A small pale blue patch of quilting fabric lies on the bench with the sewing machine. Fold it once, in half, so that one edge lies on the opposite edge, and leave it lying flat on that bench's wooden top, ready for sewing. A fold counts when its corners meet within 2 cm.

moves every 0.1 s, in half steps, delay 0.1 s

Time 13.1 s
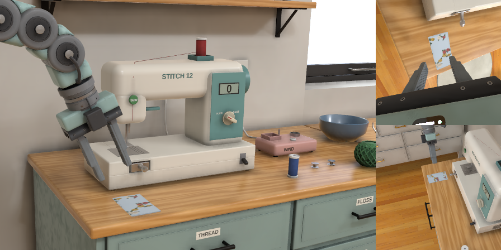C512 R464580501534592519580461545050e390511460

hold
hold
hold
hold
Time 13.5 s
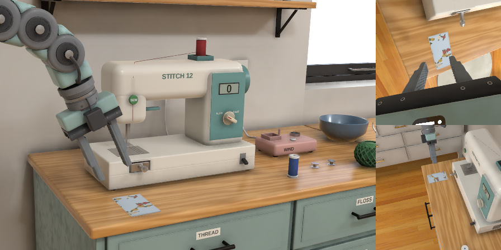C512 R464580501534592519580461545050e390511460

hold
hold
hold
hold
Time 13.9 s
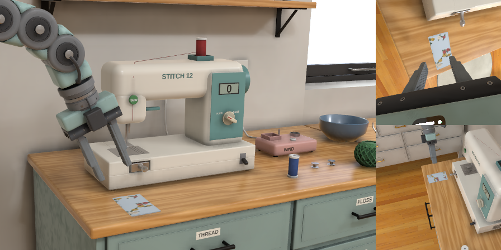C512 R464580501534592519580461545050e390511460

done
